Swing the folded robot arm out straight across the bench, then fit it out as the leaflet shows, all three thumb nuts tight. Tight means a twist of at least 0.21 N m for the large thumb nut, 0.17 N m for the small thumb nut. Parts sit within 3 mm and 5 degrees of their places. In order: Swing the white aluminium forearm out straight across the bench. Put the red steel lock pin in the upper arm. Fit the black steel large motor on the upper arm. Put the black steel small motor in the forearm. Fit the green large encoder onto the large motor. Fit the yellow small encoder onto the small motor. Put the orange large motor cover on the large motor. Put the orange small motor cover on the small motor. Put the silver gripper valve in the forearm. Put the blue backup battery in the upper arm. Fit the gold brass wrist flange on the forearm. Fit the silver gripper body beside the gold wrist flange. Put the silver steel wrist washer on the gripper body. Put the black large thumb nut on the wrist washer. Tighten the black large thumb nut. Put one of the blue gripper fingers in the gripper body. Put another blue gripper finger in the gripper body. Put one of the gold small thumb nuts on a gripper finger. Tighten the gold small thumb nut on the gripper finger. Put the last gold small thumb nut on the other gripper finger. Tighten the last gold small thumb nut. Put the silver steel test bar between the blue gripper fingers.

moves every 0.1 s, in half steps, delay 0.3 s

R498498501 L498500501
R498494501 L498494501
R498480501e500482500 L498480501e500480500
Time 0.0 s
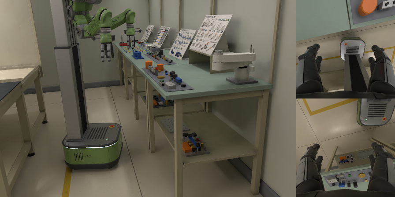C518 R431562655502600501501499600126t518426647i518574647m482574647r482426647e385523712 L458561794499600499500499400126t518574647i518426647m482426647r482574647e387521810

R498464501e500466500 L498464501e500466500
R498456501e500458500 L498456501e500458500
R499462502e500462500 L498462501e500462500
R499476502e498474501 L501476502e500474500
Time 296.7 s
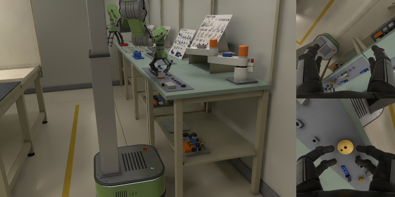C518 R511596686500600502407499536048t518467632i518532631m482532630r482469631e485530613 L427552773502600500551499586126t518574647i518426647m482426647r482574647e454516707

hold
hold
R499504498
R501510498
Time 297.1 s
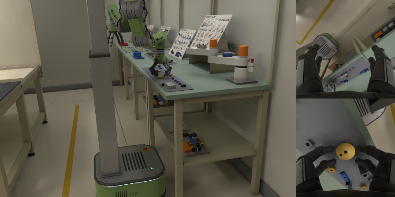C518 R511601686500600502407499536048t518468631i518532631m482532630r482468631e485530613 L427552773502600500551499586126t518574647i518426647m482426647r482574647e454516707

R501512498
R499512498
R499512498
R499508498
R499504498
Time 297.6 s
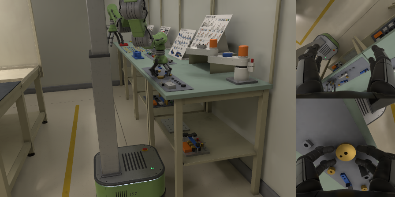C518 R512603686500600502407499536048t518468631i518532631m482532630r482468631e485531613 L427552773502600500551499586126t518574647i518426647m482426647r482574647e454516707

R499504498
hold
hold
Rt500503500i500497500m500497500r500503500
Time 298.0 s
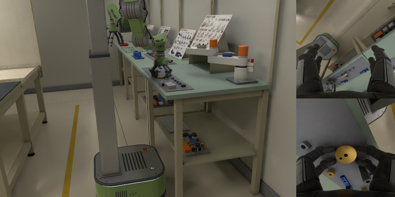C518 R512605686500600502407499536048t518468631i518532631m482532630r482468631e485531613 L427552773502600500551499586126t518574647i518426647m482426647r482574647e454516707

Rt500508500i500492500m500492500r500508500
Rt500505500i500494500m500495500r500506500
Rt500503499i500495499m500495499r500505499
Rt500504498i500491497m500492497r500507497
Rt500508497i500487495m500488495r500512495
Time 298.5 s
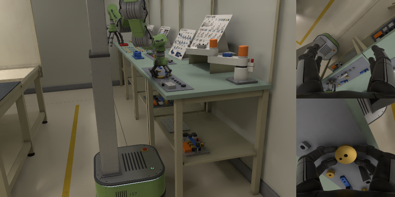C518 R512605686500600502407499536039t518473631i518528631m482527631r482473630e485531613 L427552773502600500551499586126t518574647i518426647m482426647r482574647e454516707

Rr500511496
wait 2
R500496500
R500492500
R500484500
R499478498
R499470498
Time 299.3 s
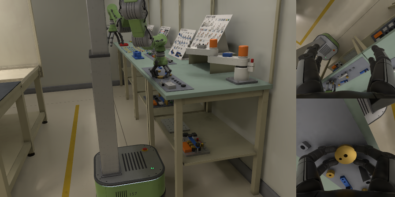C518 R512605686500600502407499536038t518473631i518527630m482526630r482474630e485531613 L427552773502600500551499586126t518574647i518426647m482426647r482574647e454516707

R499462498
R500458500
R499462498
R499476498
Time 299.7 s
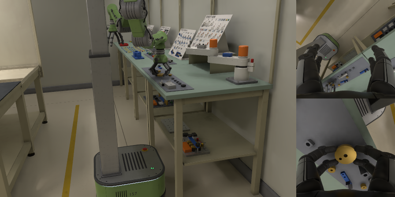C518 R512599686500600503407499536038t519473631i518527630m482526630r482474630e485530612 L427552773502600500551499586126t518574647i518426647m482426647r482574647e454516707

hold
hold
hold
R502478499500496500500
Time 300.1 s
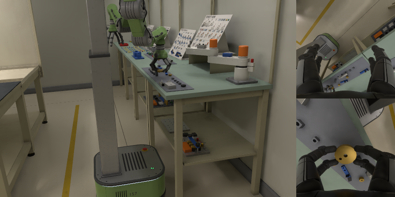C518 R512594686500600502407499536038t519473631i518527630m482526630r482474630e484529612 L427552773502600500551499586126t518574647i518426647m482426647r482574647e454516707

R507456502500494500500
R512428505500488500500
R518406505498482501500
R523388508498476501500
R528384511500472500500
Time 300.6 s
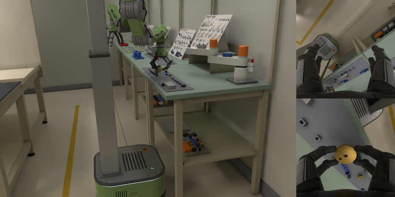C518 R513588687500600503405499533038t519473631i518527630m482526630r482474630e485528613 L427552773502600500551499586126t518574647i518426647m482426647r482574647e454516707

R533384513500464500500
R540384516498456501500
R547388520498444501500
R555396524498430501500
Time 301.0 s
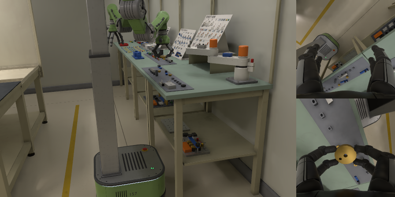C518 R517565689499600503401499514038t519473631i518527630m482526630r482474630e489519619 L427552773502600500551499586126t518574647i518426647m482426647r482574647e454516707

R559416525499420498500
R561436524499416498500
R560460522500414500500
R560474522500414500500
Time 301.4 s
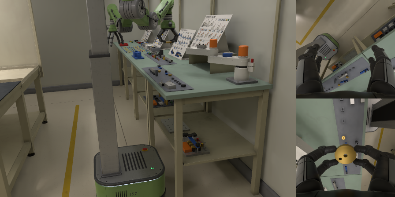C518 R527542693498600502405499470038t519473631i518527630m482526630r482474630e496502628 L427552773502600500551499586126t518574647i518426647m482426647r482574647e454516707

R559488525502414499500
R562496526502414499500e535454528 Le501502502
R565508525502414499500e537458529 Le499504502
R565518525504418499500e540480530
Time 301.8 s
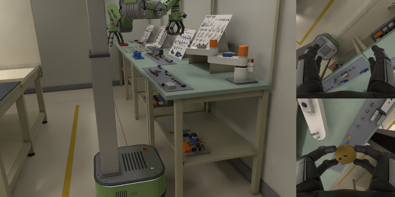C518 R540535697497600499440498420038t519473631i518527630m482526630r482474630e504492636 L427552773502600500551499586126t518574647i518426647m482426647r482574647e454516706

R563528526503426497500
R559532525503440497500
R545530518503462497500
R528526511504484499500
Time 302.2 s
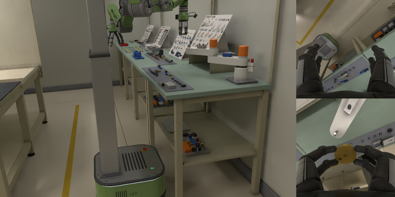C518 R554538702497600498498498400038t519473631i518527630m482526630r482474630e513485643 L427552773502600500551499586126t518574647i518426647m482426647r482574647e454517707

R511514503
R502504499501500498500
hold
hold
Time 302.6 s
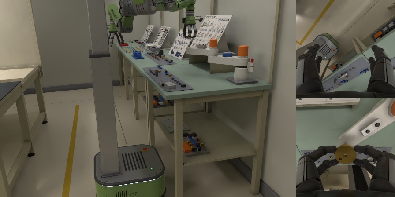C518 R563544706497600498522498402038t519473631i518527630m482526630r482474630e518484646 L427552773501600500551499586126t518574647i518426647m482426647r482574647e454516707

hold
Rt500508495m500490496r500511495
R499500496
R496502493502502499500
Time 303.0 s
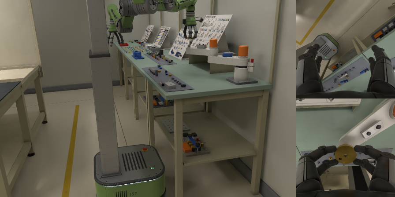C518 R564544706498600498522499402038t519473631i518527630m482526630r482474630e517485646 L427552773502600500551499586126t518574647i518426647m482426647r482574647e454516707

R494504493
R496506495
R497506497
R499506498
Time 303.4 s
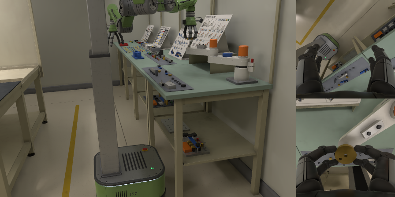C518 R563545705498600499521499402038t519473630i518527630m482526630r482474630e517486645 L427552773501600500551499586126t518574647i518426647m482426647r482574647e454516707

R499504498
R499504498
R499504496
hold
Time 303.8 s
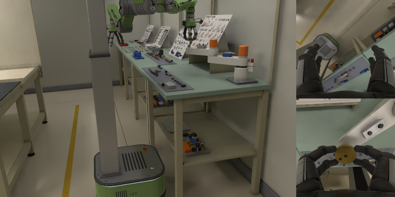C518 R563547705498600499521499402038t519473630i518527630m482526630r482474630e517487646 L427552773502600500551499586126t518574647i518426647m482426647r482574647e454516707

R499504496
hold
hold
R499506496
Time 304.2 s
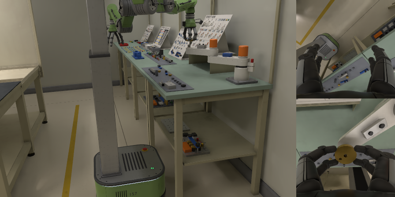C518 R563548705498600499521499402038t519473630i518527630m482526630r482474630e517487646 L427552773502600500551499586126t518574647i518426647m482426647r482574647e454516707

R499518496
R499524496
R499524498
R499524498
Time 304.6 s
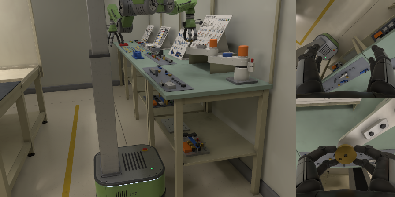C518 R563550705498600499521499402038t519473630i518527630m482526630r482474630e517488645 L427552773502600500551499586126t518574647i518426647m482426647r482574647e454516707

R499522498500500500500
R499520496
R499518496
R499516496
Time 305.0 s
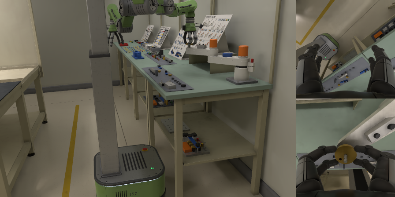C518 R563555705498600498521499402038t519473630i518527630m482526630r482474630e517490646 L427552773502600500551499586126t518574647i518426647m482426647r482574647e454516707

R499510496
R499504496
hold
hold
